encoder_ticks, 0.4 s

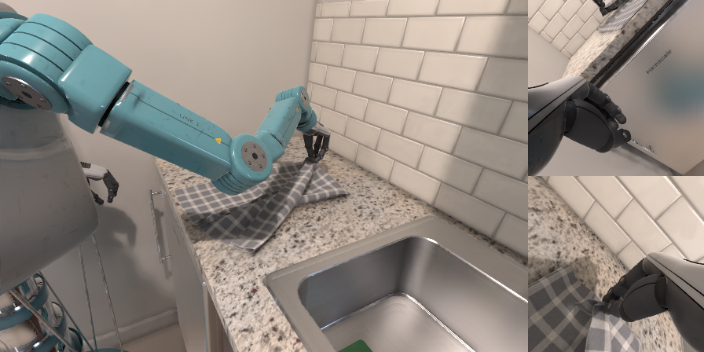R joints 39 43 -9 76 19 -73 36, 572 -541 983, 7 -5 -100, 78 -63 9, 0, tips 14 40 125, 22 49 125, 5 44 123. L joints 1 27 -45 126 12 -56 6, 307 31 855, 12 -13 -98, -66 73 -18, 10, tips 15 -34 124, 21 -59 125, 4 -60 125. Torso joints 370. Camera -243 -619 1324, 85 25 -46, 30 -95 5
2491,2539,1943,2917,2261,1212,2454,0,14,40,125,22,49,125,5,44,123,2064,2357,1536,3482,2190,1407,2116,10,15,-34,124,21,-59,125,4,-60,125,370

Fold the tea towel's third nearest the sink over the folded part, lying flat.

2573,2436,1879,2836,2114,1182,2577,0,19,72,109,19,28,115,5,39,120,2064,2357,1536,3482,2190,1407,2116,10,15,-34,124,21,-59,125,4,-60,125,370
